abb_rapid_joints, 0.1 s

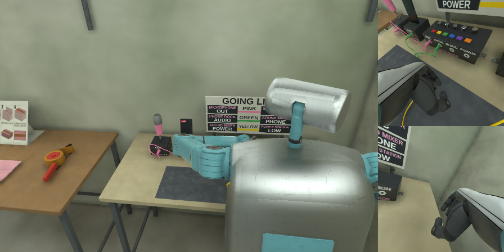R joints 16 40 -27 132 1 -88 80, 467 -261 116, 31 15 -94, 80 -57 17, 11, tips 17 29 106, 17 66 108, 6 43 74. L joints 73 36 -91 110 45 -85 150, 476 130 59, 12 -46 -88, -41 -83 37, 9, tips 17 -30 106, 18 -65 108, 6 -43 74. Torso joints 320. Base. Camera -622 170 967, 84 18 -51, 17 -98 -6
T_ROB_R: MoveAbsJ [15.8,40.5,-26.7,131.6,0.7,-87.6,79.6], vmax, fine, tool0;
T_ROB_R: g_MoveTo 10.7;
T_ROB_R: Set_thumb [17.2,28.8,106.1];
T_ROB_R: Set_index [17.4,65.8,107.9];
T_ROB_R: Set_middle [6.1,43.3,74.2];
T_ROB_L: MoveAbsJ [72.9,36.4,-91.0,109.9,44.9,-85.5,150.3], vmax, fine, tool0;
T_ROB_L: g_MoveTo 9.4;
T_ROB_L: Set_thumb [17.3,-29.7,106.2];
T_ROB_L: Set_index [17.6,-64.7,107.8];
T_ROB_L: Set_middle [6.5,-43.4,73.5];
Set_torso [320.0];
Set_base [0.0,0.0,0.0];

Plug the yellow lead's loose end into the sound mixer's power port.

T_ROB_R: MoveAbsJ [15.9,40.5,-26.7,131.6,0.6,-87.7,79.6], vmax, fine, tool0;
T_ROB_R: g_MoveTo 10.8;
T_ROB_R: Set_thumb [17.0,28.9,106.2];
T_ROB_R: Set_index [17.3,65.4,107.8];
T_ROB_R: Set_middle [6.1,43.6,73.9];
T_ROB_L: MoveAbsJ [73.8,41.5,-98.5,121.7,34.7,-93.7,146.7], vmax, fine, tool0;
T_ROB_L: g_MoveTo 9.5;
T_ROB_L: Set_thumb [16.9,-29.6,106.2];
T_ROB_L: Set_index [17.3,-65.0,107.7];
T_ROB_L: Set_middle [6.5,-43.4,74.4];
